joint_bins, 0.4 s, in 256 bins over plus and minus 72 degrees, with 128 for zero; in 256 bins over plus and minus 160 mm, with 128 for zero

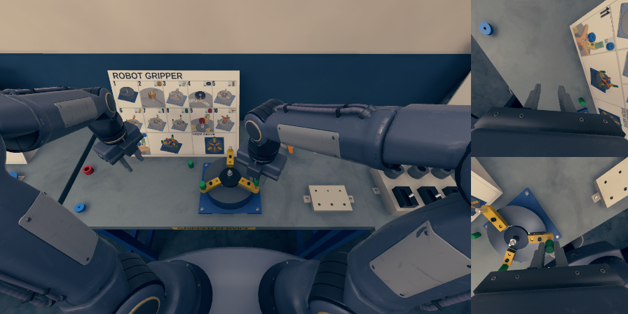R joints -54 18 -22 116 -12 59 69, 330 -62 138, 0 0 -100, -50 -87 0, 17. L joints -34 16 -50 108 -8 57 50, 398 307 122, 0 0 -100, 86 -50 0, 35. Torso joints 502. Base. Head 0 54. Camera 45 1 645, 58 0 -81, 0 -100 0

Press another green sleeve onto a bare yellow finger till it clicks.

129 129 128 129 128 126 128 0 128 128 128 128 128 128 128 81 128 128 128 128 128 128
